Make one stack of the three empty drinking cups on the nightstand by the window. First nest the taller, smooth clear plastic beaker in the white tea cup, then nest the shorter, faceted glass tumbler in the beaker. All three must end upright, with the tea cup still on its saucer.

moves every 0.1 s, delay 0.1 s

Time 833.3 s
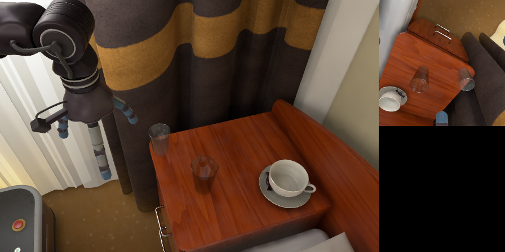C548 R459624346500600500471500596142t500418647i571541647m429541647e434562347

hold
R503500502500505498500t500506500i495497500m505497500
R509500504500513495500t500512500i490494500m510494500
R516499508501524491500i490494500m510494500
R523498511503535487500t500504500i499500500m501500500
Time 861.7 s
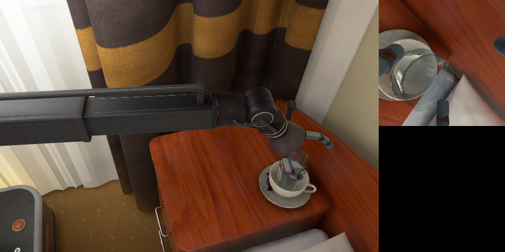C548 R579672372561579505546470417118t500438647i567539647m447532647e516623367

Ri499499500
R499500500i497498500m499500500
R491498499500500498500i497498500
R481495499500500496500i496498499
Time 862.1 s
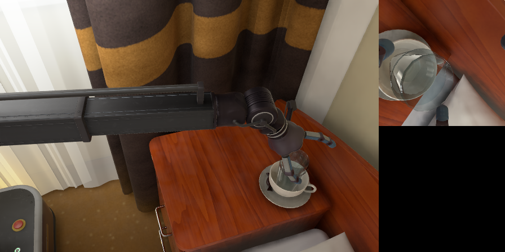C548 R579672372561579505546470417125t500433646i567539647m443534647e516623367

R466491497500500493500i496498499
R454488496501500491500i496498499
R446487495501500490500i497498500
R443486495501500490500i497498500
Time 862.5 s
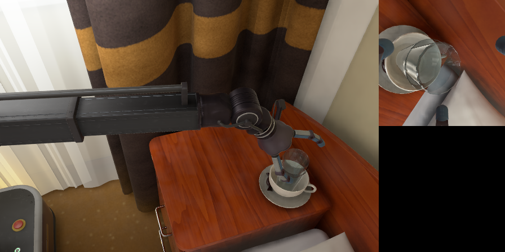C548 R569669371566575506544467417121t500433646i562536646m442534647e500623365

R442487495501500491500i496498500
R443487495501500491500
R450489496501500493500
R460491497500500494500i499499500
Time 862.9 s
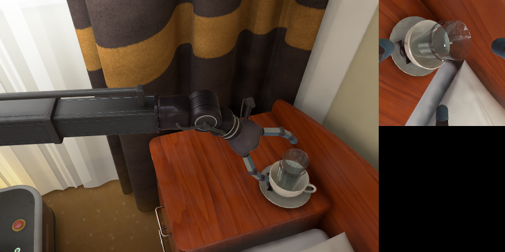C548 R551665370574567506541463416118t500433646i558534646m442534647e479623364

R475495498
hold
hold
hold
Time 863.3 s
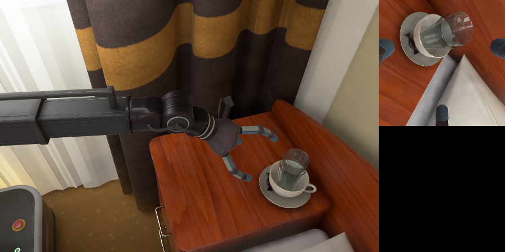C548 R543663369576565506539462416117t500433646i558533646m442534647e471623363

R499500500
hold
hold
R500500500
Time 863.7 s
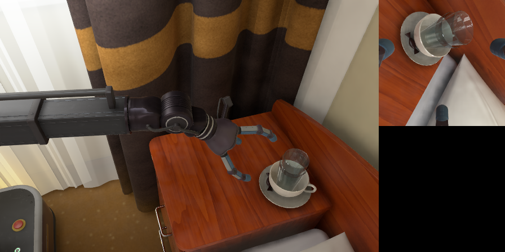C548 R543663369576565506539462416117t500433646i558533646m442534647e471623363

hold
hold
hold
hold
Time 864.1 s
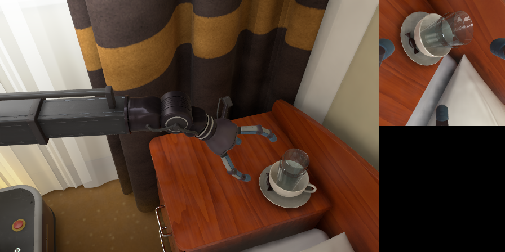C548 R543663369576565506539462416117t500433646i558533646m442534647e471623363

done
